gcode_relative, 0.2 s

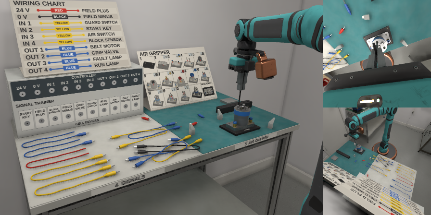R 609 -14 176, 0 0 -100, 20 -98 0, 4. Base. Camera -397 497 485, 92 -17 -35, -17 -98 2

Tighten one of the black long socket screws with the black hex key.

G91 G1 X0.1 Y0.1 Z2.9 A-0.1 B-0.1 C3.3 S0.5
